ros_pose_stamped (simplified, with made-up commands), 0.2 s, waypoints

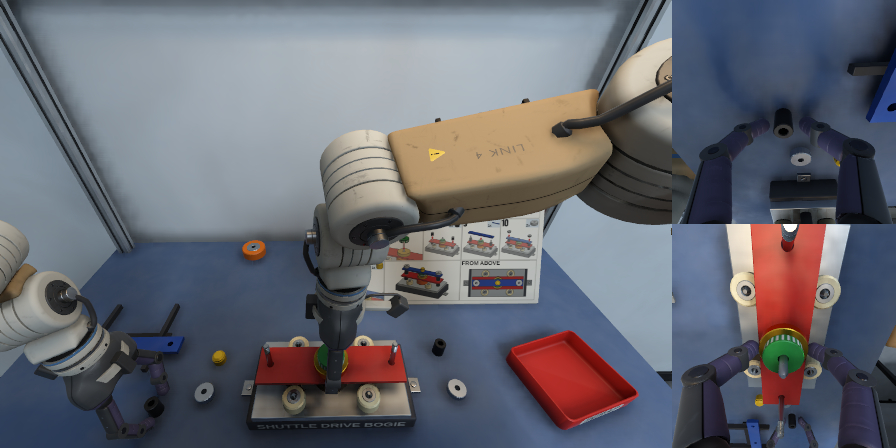R 345 7 91, 0 9 -100, -100 -1 0, 50, tips 0 -34 146, 0 32 147. L 312 279 21, 1 -21 -98, 100 2 0, 31, tips 0 24 146, 0 -23 147. Base. Camera 111 2 506, 81 -1 -59, -1 -100 0
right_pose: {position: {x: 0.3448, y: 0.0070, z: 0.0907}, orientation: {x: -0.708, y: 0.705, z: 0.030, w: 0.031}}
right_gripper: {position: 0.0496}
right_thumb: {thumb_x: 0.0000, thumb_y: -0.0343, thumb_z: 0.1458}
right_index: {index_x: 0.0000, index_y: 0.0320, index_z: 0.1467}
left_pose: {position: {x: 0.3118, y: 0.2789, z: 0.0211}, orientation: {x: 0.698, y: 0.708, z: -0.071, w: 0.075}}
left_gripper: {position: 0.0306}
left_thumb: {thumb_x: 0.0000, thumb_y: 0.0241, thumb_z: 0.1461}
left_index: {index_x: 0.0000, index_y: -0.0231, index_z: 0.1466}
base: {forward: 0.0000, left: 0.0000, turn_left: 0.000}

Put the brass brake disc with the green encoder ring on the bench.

right_pose: {position: {x: 0.3447, y: 0.0050, z: 0.0907}, orientation: {x: -0.708, y: 0.705, z: 0.030, w: 0.031}}
right_gripper: {position: 0.0315}
right_thumb: {thumb_x: 0.0000, thumb_y: -0.0169, thumb_z: 0.1416}
right_index: {index_x: 0.0000, index_y: 0.0083, index_z: 0.1395}
left_pose: {position: {x: 0.3118, y: 0.2769, z: 0.0211}, orientation: {x: 0.698, y: 0.709, z: -0.071, w: 0.075}}
left_gripper: {position: 0.0331}
left_thumb: {thumb_x: 0.0000, thumb_y: 0.0247, thumb_z: 0.1460}
left_index: {index_x: 0.0000, index_y: -0.0243, index_z: 0.1465}
base: {forward: 0.0005, left: 0.0002, turn_left: 0.000}
